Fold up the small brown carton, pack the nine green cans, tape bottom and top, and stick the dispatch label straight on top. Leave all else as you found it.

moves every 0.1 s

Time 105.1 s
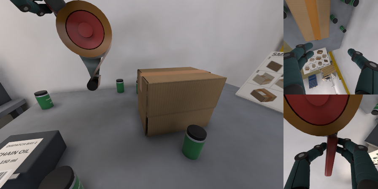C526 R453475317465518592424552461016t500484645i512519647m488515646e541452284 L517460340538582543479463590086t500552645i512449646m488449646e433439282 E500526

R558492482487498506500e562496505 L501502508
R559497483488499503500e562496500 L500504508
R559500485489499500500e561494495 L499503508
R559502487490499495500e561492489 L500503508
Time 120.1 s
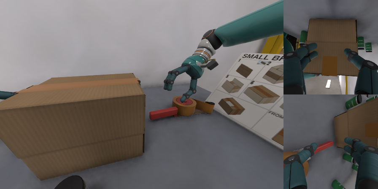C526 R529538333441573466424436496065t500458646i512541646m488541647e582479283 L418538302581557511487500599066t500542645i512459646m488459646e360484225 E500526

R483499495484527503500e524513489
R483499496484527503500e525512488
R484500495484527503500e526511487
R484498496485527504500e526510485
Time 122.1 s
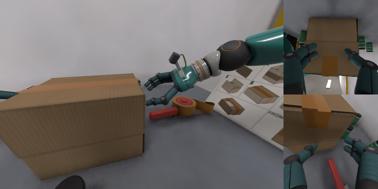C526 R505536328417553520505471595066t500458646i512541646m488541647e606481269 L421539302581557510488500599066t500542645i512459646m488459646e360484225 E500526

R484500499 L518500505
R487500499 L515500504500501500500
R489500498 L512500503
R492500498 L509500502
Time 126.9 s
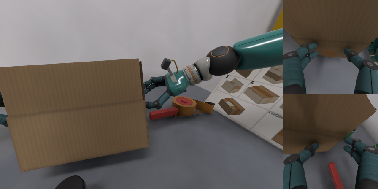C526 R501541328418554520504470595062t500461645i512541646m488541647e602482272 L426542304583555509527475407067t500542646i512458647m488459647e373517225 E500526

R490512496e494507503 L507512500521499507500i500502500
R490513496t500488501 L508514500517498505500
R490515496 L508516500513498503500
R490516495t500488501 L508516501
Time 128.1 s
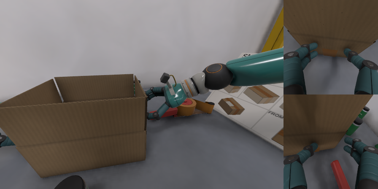C526 R501550328418553520504471596068t500456646i512541646m488541647e601490271 L425552303579557523528499404065t500541645i512460647m488459647e374522216 E500526

R513502501t500488500 L483502497i500499500
R528497507502500499500t500498500 L474499495
R538485512506495491500t500507500 L478495495t500501500
R542474516511490482500t500509500e510455502 L487491497t500502500
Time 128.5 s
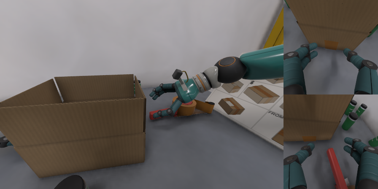C526 R512548331420557520500467594073t500450646i512541646m488541647e606488268 L417551302579557524529500404064t500540646i512459647m488459647e372520213 E500526

R543475522513488478500t500508499e503452506 L494488499
R542485525513488476500 L497487500
R542492528513487476500t500502500 L500487500
R543492531514487476500 L503485501
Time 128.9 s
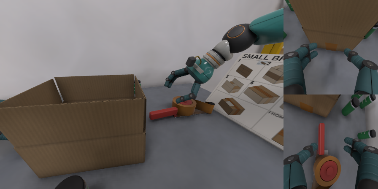C526 R533540343443580521465454581066t500458645i512541646m488541647e606472271 L416545302578557524529500404066t500542646i512459647m488459647e370518213 E500526

R544495531514487476500 L504486501
R544494531514487476500 L504485501
R543492530514487476500e491483505 L502486501
R543491529514487476500e492483504 L502486501
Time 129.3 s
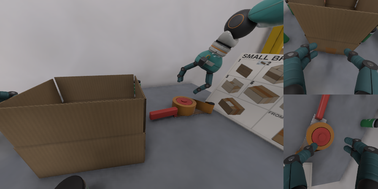C526 R553537356469590530434457561066t500458646i512541646m488541647e602465273 L417538302578557524529500404066t500542646i512459647m488459647e369515214 E500526

R541490527514487476500 L501486501
R539491524514488477500 L500486500
R532491520512490480500 L500488500
R524493515509493485500 L501491500
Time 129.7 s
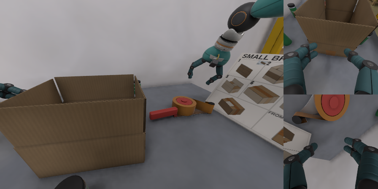C526 R568534365490590543415470543066t500458646i512541646m488541647e601461274 L418533302578557524530500404066t500542646i512459647m488459647e367513214 E500526

R513496508505496492500
hold
hold
hold
B500500501
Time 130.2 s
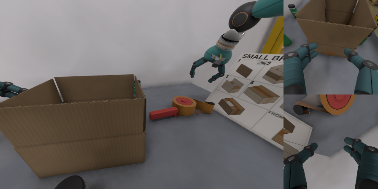C526 R572532368495589546411475539066t500458646i512541646m488541647e601460274 L418532302579557524529500404066t500542646i512459647m488459647e367513215 E500526

B500500506
B500500516
B500500527
L499500500 B500501538
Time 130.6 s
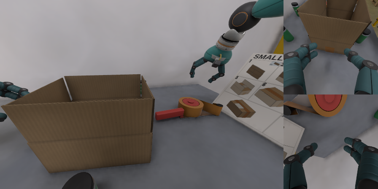C526 R572532367495589546411475539066t500458646i512541646m488541647e602460272 L418532302579557524529500404066t500542646i512459647m488459647e367513216 E500526

B501501548
B501501557
R500500501 B501501564
B501501569
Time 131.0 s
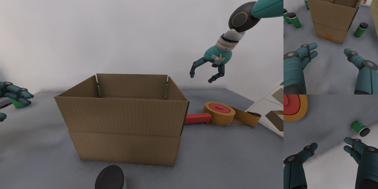C526 R572532368495589546411475539066t500458646i512541646m488541647e603460271 L418532302578557524529500404066t500542646i512459647m488459647e368513218 E500526

B501501573
B501502576
B501502578
B501501577
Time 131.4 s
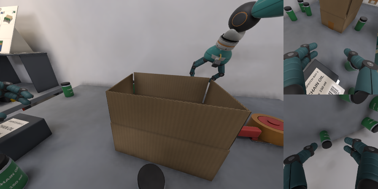C526 R572532368495589546411475539066t500458646i512541646m488541647e603460270 L418532302579557524529500404066t500542646i512459647m488459647e368513218 E500526

B501501574
B501501570
B500501564
B500501557
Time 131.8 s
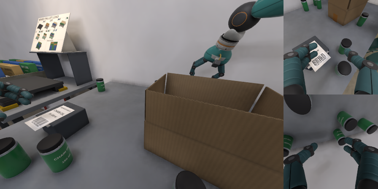C526 R572532368495589546411475539066t500458646i512541646m488541647e601460274 L418532302579557524529500404066t500542646i512459647m488459647e367513214 E500526

B501501548
B501501539
B500501528
B500501517
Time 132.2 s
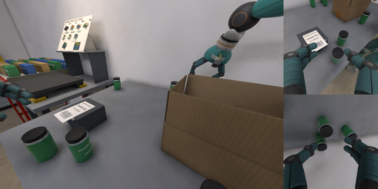C526 R572533368495589546411475539065t500458646i512541646m488541647e601460273 L418532302579557524529500404066t500542646i512459647m488459647e367513215 E500526

hold
hold
hold
hold
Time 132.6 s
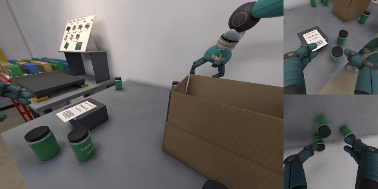C526 R572532368495589546411475539065t500458646i512541646m488541647e601460274 L418532302579557524529500404066t500542646i512459647m488459647e367513214 E500526

hold
R500501500
R501507501
R503515502
R504523502
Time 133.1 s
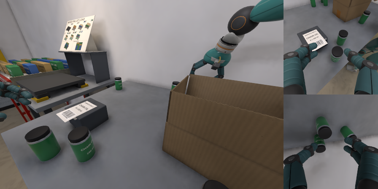C526 R572536368495589546412475539065t500458646i512541646m488541647e600462274 L418532302579557524529500404066t500542646i512459647m488459647e367513215 E500526

R504528502
R503531502
R501530500
R500525500
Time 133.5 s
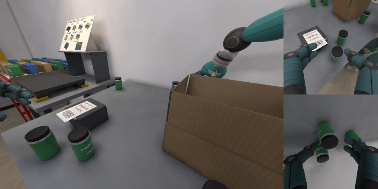C526 R574547369495589546411475539065t500458646i512541646m488541647e599470276 L418532302578557524529500404066t500542646i512459647m488459647e367513215 E500526

R500519500
R500510500
hold
hold
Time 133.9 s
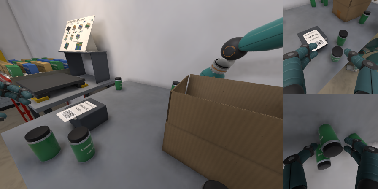C526 R574554369495589546411475539065t500458646i512541646m488541647e598473276 L418532302579557524529500404066t500542646i512459647m488459647e367513215 E500526

hold
Rt500504500i500496500m500496500
Rt500512500i500488500m500488500
Rt500512500i500488500m500488500
Rt500504500i500497500m500497500
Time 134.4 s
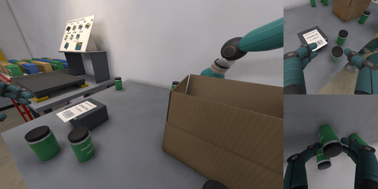C526 R574554369495589546411475539047t500467646i512531646m488532647e598473276 L418532302579557524529500404066t500542646i512459647m488459647e367513215 E500526

Rt500505499i500497500m500497500
Rt500511497i500493499m500492498
Rt500517495i500488498m500486497
Rt500516495i500489497m500486496
R500498500t500518495i500487497m500484496
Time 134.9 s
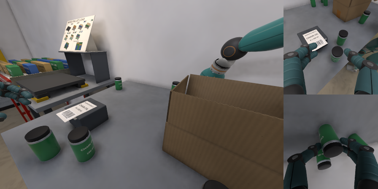C526 R574554369495589546411475539043t500470645i512529646m488531646e598473276 L418532302579557524529500404066t500542646i512459647m488459647e367513215 E500526

R500486500e502488499 L501499500499499503500
R499470499500500499500e503478498 L503499499497498506500
R496453496497497496500e502469498 L504497499496497509500
R492445489494494492500 L505497499495496512500
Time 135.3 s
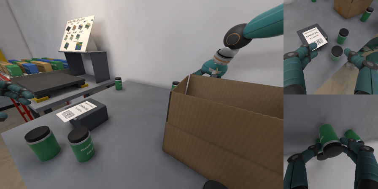C526 R573542368497589545410478538043t500470645i512529646m488531646e599465275 L419532302573564524532499405066t500542646i512459647m488459647e365509215 E500526

R491445478494494492500 L506498498494496513500
R491448468495495494500 L507496499494496513500
R493452461497497496500 L508495499495497513500
R492455458499498499500e521467473 L508495498495497512500
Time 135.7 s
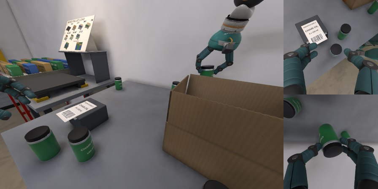C526 R569519355502592539406489532043t500470645i512529646m488531646e604449269 L421531301557579522538498407066t500542646i512459647m488459647e363500220 E500526

R489456457500499502500e521470471 L507495498494496512500
R486458456501500503500e519476471 L507495499494496513500
R481462455502501504500e517480472 L508495499494496513500
R477464455503501506500 L508494499495496513500
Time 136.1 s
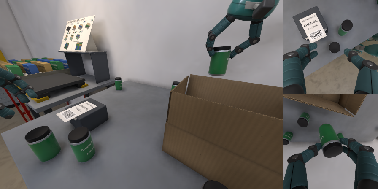C526 R563501336499591542406484532043t500470645i512529646m488531646e613438256 L424529301540590518544498410066t500542646i512459647m488459647e363494229 E500526

R473474453504502507500 L507498498494496513500
R470481454505503509500 L505499499494497512500
R476499465505503510500 L504502500495497510500
R484514479505502509500 L502503501497498507500
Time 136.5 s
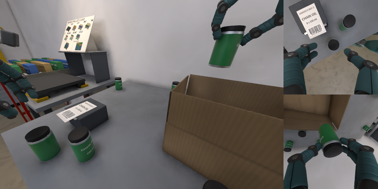C526 R552493319491587548410472533043t500470645i512529646m488531646e618436247 L426529300524596512548499412066t500542646i512459647m488459647e366491239 E500526

R492514490503501506500 L501502500499499504500
hold
L500500500
hold
